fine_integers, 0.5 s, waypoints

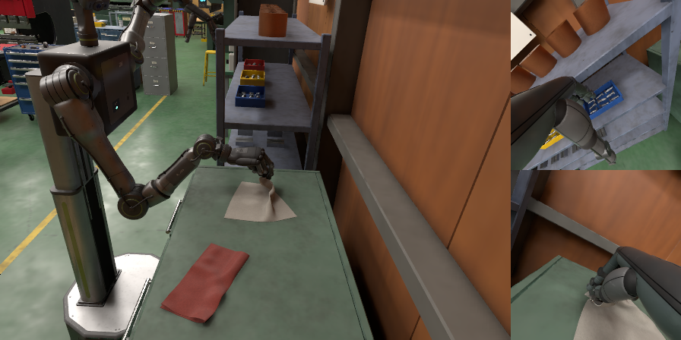R 727 -222 1126, 56 10 -82, 83 -11 55, 0, tips 16 50 149, 28 55 148, 8 61 150, -12 51 66, -26 49 60. L 400 409 1497, 0 0 -100, -100 0 0, 114, tips 18 13 147, 25 -124 148, 5 -125 149, -15 -125 145, -33 -123 122. Camera 681 -1287 1707, 0 88 -47, 100 2 5
72695,-22211,112637,19969,18486,7197,0,1595,5026,14855,2757,5473,14775,829,6124,14987,-1203,5122,6640,-2622,4950,6021,39951,40925,149702,22182,-22222,-17,11420,1790,1265,14699,2508,-12412,14841,475,-12453,14910,-1491,-12524,14467,-3342,-12297,12238

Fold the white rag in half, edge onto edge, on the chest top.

72577,-22001,112616,19411,18583,7027,23,2024,7784,13678,2523,4694,14428,589,4908,14317,-1255,5164,6688,-2555,4905,6080,39981,40884,149713,22193,-22234,-8,11420,1788,1258,14701,2510,-12407,14843,475,-12448,14911,-1494,-12523,14467,-3344,-12295,12239
